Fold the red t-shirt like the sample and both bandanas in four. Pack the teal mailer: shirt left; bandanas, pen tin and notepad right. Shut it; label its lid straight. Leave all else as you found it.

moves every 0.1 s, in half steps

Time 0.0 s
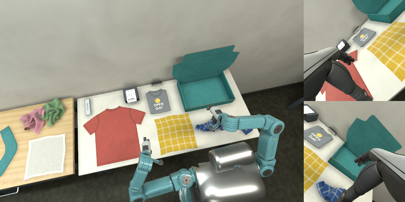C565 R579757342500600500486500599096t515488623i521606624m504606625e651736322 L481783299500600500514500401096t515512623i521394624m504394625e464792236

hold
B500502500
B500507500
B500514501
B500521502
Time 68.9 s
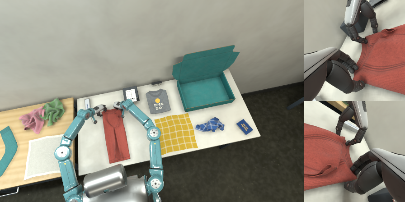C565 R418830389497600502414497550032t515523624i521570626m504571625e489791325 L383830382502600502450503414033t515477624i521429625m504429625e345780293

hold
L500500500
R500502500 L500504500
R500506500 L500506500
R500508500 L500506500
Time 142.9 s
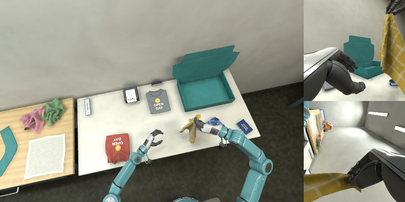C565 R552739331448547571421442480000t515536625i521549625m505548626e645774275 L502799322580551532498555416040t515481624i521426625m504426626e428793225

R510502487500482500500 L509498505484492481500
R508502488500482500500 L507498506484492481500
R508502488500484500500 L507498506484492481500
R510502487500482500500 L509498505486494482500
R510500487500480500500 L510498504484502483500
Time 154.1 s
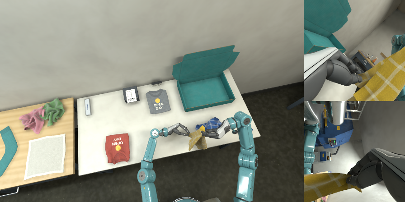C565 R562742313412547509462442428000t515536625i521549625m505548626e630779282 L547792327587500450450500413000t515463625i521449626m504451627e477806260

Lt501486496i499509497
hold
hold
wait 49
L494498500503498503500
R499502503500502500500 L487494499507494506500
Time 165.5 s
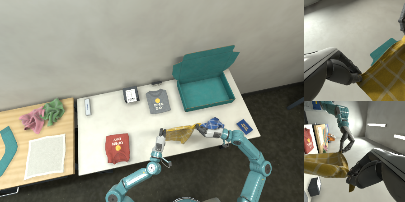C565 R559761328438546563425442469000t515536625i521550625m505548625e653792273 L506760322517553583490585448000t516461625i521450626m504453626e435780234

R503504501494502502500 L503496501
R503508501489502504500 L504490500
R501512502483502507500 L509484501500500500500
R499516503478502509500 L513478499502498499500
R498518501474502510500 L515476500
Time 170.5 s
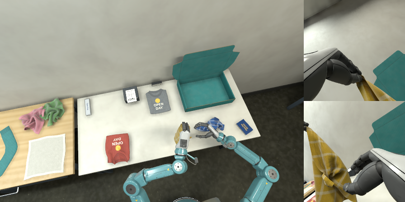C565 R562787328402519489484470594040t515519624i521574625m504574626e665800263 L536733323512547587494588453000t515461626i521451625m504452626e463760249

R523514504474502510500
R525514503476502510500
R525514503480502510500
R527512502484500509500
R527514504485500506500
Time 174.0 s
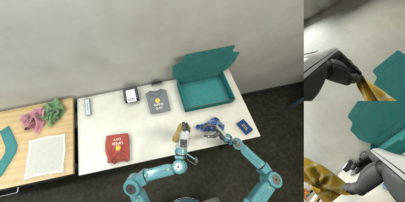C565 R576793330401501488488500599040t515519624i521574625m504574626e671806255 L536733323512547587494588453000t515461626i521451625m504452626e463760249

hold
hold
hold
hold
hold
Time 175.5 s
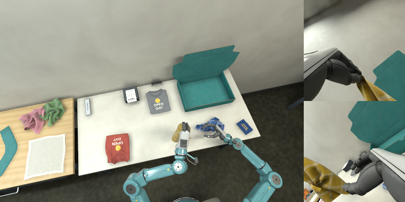C565 R576793330401501488488500599040t515519624i521574625m504574626e671806255 L536733323512547587494588453000t515461626i521451625m504452626e463760249

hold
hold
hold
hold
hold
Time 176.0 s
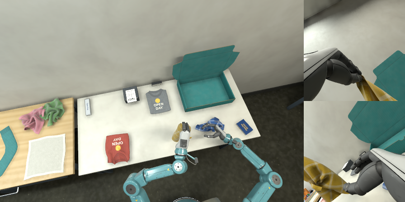C565 R576793330401501488488500599040t515519624i521574625m504574626e671806255 L536733323512547587494588453000t515461626i521451625m504452626e463760249

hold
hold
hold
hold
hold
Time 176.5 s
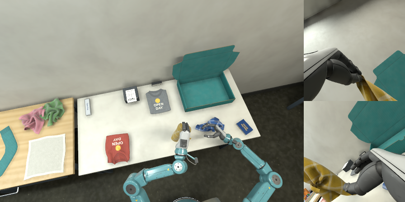C565 R576793330401501488488500599040t515519624i521574625m504574626e671806255 L536733323512547587494588453000t515461626i521451625m504452626e463760249

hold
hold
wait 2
R494498491501502502500t500503500i500498500m500497500
R489494483500504504500t500505500i500495500m500495500
R481492473499504507500
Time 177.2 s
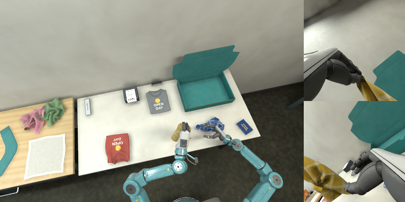C565 R575793328401499489489500599036t515521624i521572625m504572626e671806255 L536733323512547587494588453000t515461626i521451625m504452626e463760249

R474490467499504507500t500504500i500499500m500499500
R469490467499506507500t500509498i500496499m500497499
R468488468497506510500t500501500i500499500m500500499
R465488471498506512500
R464490476499506509500
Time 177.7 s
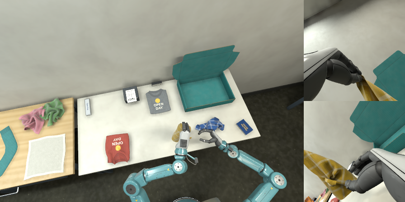C565 R567790320401491495494501600027t515526624i521569625m504569625e672799255 L536733323512547587494588453000t515461626i521451625m504452626e463760249

R463492483499506507500
R461494488499504507500t500499500
R458494493m500500501
R457494496
R458492498
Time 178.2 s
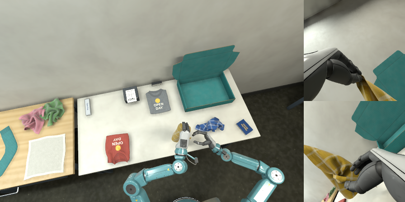C565 R556787317401486498497501600030t515525624i521569625m504570625e667793261 L536733323512547587494588453000t515461626i521451625m504452626e463760249

R461494499
R467496503
R475498502
R487498501
hold
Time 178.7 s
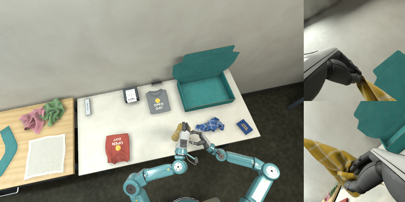C565 R549786317401486498497501600030t515525624i521569625m504570626e662791266 L536733323512547587494588453000t515461626i521451625m504452626e463760249

hold
hold
hold
hold
hold
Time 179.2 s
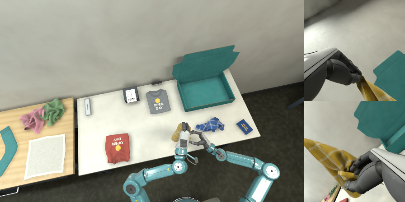C565 R549786317401486498497501600030t515525624i521569625m504570626e662791266 L536733323512547587494588453000t515461626i521451625m504452626e463760249

hold
hold
hold
Rm500499500
Rt500505500i500496500m500494500
hold
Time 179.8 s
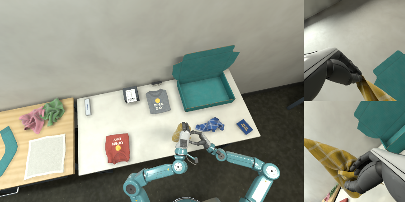C565 R549786317401486498497501600025t515526624i521567625m504567626e662791266 L536733323512547587494588453000t515461626i521451625m504452626e463760249

Ri500496500m500494499
Rt500504500i500495500m500494499
Rt500504500m500495500
Ri500495500m500496500
Rt500504500i500495500m500496500
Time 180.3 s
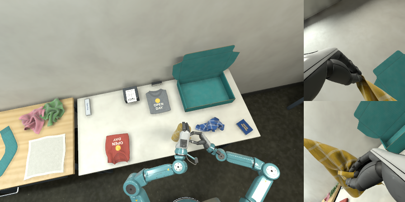C565 R549786317401486498497501600012t515532624i521561625m504559625e662791266 L536733323512547587494588453000t515461626i521451625m504452626e463760249

Rt500504500i500495500m500495500
Rt500504500i500495500m500495500
Rt500504500i500495500m500495500
Rt500504500i500495500m500495500
Rt499504500i500495500m500495500
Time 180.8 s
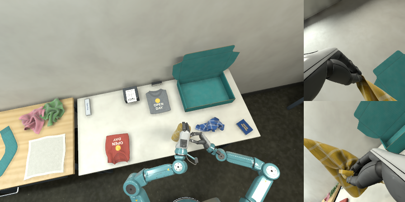C565 R549786317401486498497501600000t516538624i521553626m504552625e662791266 L536733323512547587494588453000t515461626i521451625m504452626e463760249

Rt499505500i500494499m500495500
Rt500505500i500494499m500495500
Rt500506500
Rt500505499i499498499m500498499
Rt501509497i499495498m500496498
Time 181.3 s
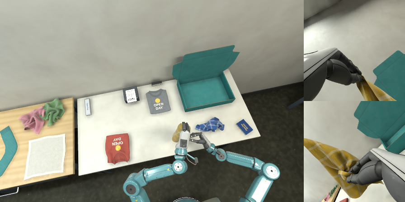C565 R549786317401486498497501600000t515539626i522551626m504549627e662791266 L536733323512547587494588453000t515461626i521451625m504452626e463760249

Rt501514495i499492497m500495497
Ri499491497m500494497
hold
hold
hold
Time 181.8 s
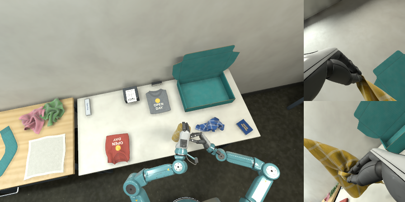C565 R549786317401486498497501600000t515539625i522550626m503548626e662791266 L536733323512547587494588453000t515461626i521451625m504452626e463760249

hold
hold
hold
hold
hold
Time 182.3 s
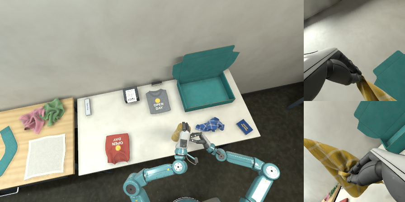C565 R549786317401486498497501600000t515539625i522550626m503548626e662791266 L536733323512547587494588453000t515461626i521451625m504452626e463760249

hold
hold
hold
hold
hold
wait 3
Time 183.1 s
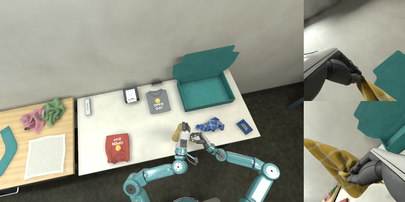C565 R549786317401486498497501600000t515539625i522550626m503548626e662791266 L536733323512547587494588453000t515461626i521451625m504452626e463760249

hold
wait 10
R501498504504498499500 L498500501
R503496507507494497500 L496502500
R506494509512488493500 L491504499
R509492511515484490500 L489504500
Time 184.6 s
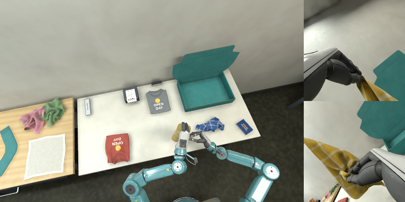C565 R549786318401489492493496600000t514539625i522550626m503548626e662793266 L535734323512547587494588453000t515461626i521451625m504452626e462761248

R510492513519482488500 L489504500
R510492513519482488500 L488506498498502501500
R510492515520484485500 L487506499
R512490513520484485500 L487506499
R512488513520486485500 L487506499500502500500
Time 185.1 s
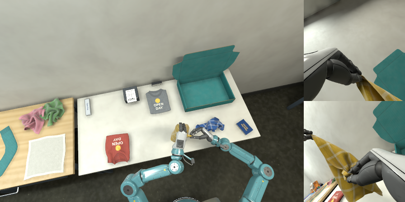C565 R552784321403504476476481595000t514539625i522550626m503548626e660805267 L531735323513548587493588453000t515461626i521451625m504452626e459762248

R509488511519486484500 L487506499
R508486510519486484500 L487506499498502501500
R508486510519488482500 L487508499
R506486510520490479500 L485508500
R506484509520492479500 L485508500
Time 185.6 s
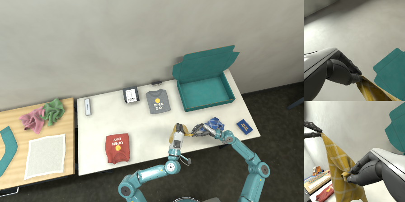C565 R555781324409525468461470587000t514539625i522550626m503548626e655804271 L528737323514549586492587452000t515461626i521451625m504452626e455764246

R506484509520494479500 L486508497498502501500
R507484508519494477500 L486510497
R505484507519496477500 L485510500e483502490
R504486505519498477500 L485510500499502498500
R504486505519500477500 L487508499
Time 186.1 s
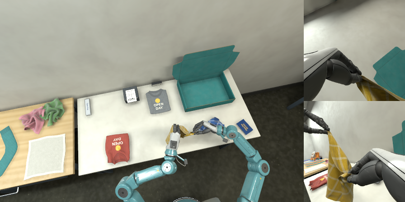C565 R556778325418549470450464579000t514539625i522550626m503548626e652796274 L524740322515549586492587451000t515461626i521451625m504452626e451766244

R504484505519500477500 L487508499498502501500
R501484504519502477500 L485510500
R501484502519504477500 L482512499
R503482501523506482500e504464494 L482512499500502500500
R503482501524508486500 L482512499
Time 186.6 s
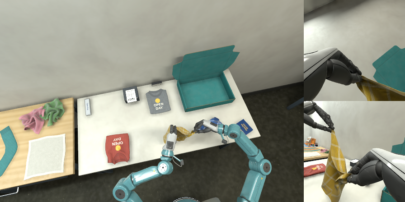C565 R558775327429568483444461573000t514539625i522550626m503548626e651787274 L520742322516550585491587451000t515461626i521451625m504452626e447768242

R504480500525510488500 L482514499498502501500
R503482501526510490500 L480516499
R502484499527510493500 L482516499498502501500
R504482499528510500500 L482516499
R504482499529510501500 L480516499498502501500
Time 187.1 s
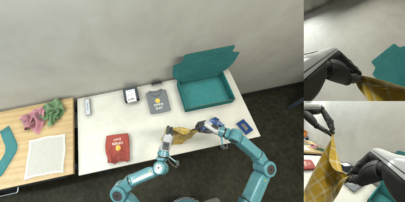C565 R559770328434575507448447567000t514539625i522550626m503548626e654783272 L515746321517551584490586450000t515461626i521451625m504452626e443772239

R503482501529510501500 L480516499
R502482499528510500500 L482516499
R502482499526510500500 L480518499499502498500
R502482499527510502500 L480520499
R501482497527512502500 L480520499498502501500
